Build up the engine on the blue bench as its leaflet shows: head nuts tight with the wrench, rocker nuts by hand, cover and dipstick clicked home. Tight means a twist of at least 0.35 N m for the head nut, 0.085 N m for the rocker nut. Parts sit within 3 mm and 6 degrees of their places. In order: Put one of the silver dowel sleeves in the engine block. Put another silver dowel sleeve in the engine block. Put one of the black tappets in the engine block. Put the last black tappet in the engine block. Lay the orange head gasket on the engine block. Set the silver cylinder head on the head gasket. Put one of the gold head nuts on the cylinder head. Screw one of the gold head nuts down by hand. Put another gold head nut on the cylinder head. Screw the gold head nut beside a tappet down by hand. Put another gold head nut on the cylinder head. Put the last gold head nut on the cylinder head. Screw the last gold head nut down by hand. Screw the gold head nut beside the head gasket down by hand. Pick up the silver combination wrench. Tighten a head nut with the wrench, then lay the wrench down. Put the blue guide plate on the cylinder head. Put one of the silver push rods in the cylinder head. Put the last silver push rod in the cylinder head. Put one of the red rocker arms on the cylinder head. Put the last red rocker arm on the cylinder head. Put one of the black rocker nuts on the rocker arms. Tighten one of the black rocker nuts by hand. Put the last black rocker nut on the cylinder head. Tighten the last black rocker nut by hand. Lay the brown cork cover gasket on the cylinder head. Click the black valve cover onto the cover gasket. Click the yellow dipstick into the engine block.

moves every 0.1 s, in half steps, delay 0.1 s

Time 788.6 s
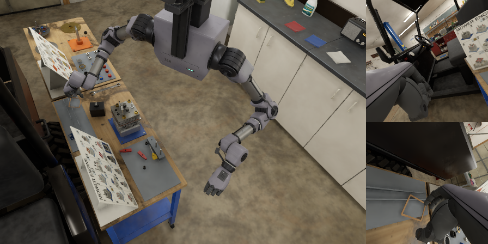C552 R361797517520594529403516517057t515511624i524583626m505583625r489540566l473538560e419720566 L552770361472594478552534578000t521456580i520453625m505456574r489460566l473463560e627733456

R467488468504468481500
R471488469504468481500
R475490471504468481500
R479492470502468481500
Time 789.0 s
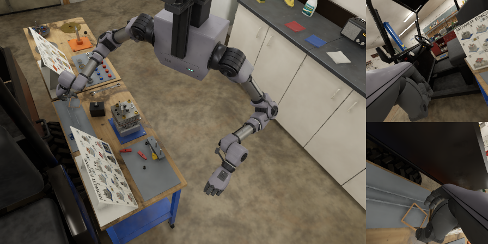C552 R354795510526589538405530496057t515511624i524583626m505583625r489540566l473538560e415723558 L552770361472594478552534578000t521456580i520453625m505456574r489460566l473463560e627733456

R480492474503470483500
R482492475500468482500
R486494474500468482500
R489494476498466482500
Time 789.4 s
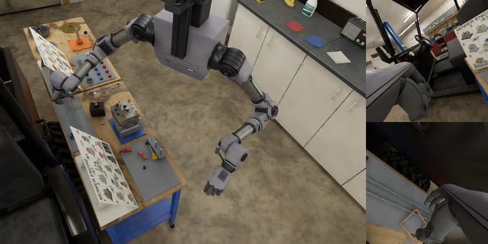C552 R351793505528585545413542475057t515510624i524583626m505583625r489540566l473538560e412725551 L552770361472594478552534578000t521456580i520453625m505456574r489460566l473463560e627733456

R491496475498468482500
R493496477496468482500
R495498475496468482500
R497500476495466485500
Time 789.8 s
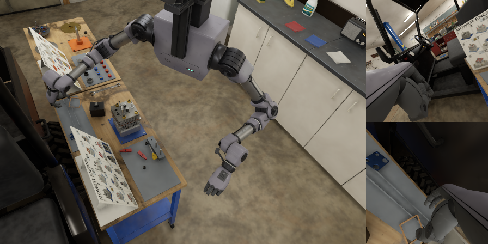C552 R349792500528582550427552455057t515510624i524583626m505583625r489540566l473538560e410726545 L552770361472594478552534578000t521456580i520453625m505456574r489460566l473463560e627733456

R499502476495466485500
R499502478493466485500
R501502475492468483500
R505504474491468486500
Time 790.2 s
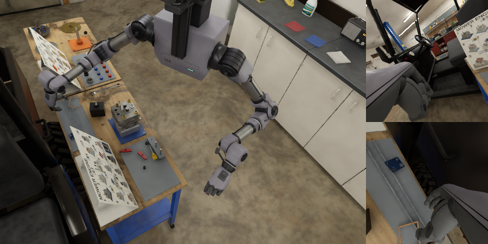C552 R348792496525581553447557437057t515510624i524583626m505583625r489540566l473538560e409728539 L552770361472594478552534578000t521456580i520453625m505456574r489460566l473463560e627733456

R506506472491466486500
R507506474489466486500
R507506474489466486500
R509508474487468486500
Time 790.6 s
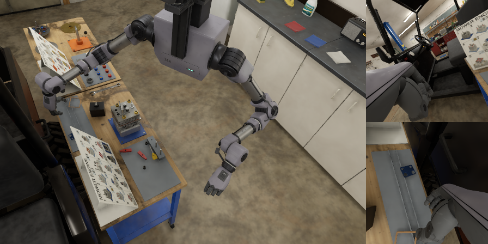C552 R350793490520583553470556423057t515510624i524583626m505583625r489540566l473538560e408729534 L552770361472594478552534578000t521456580i520453625m505456574r489460566l473463560e627733456

R512510471487468488500
R513510473485468489500
R514508470485468489500
R516508470485468489500
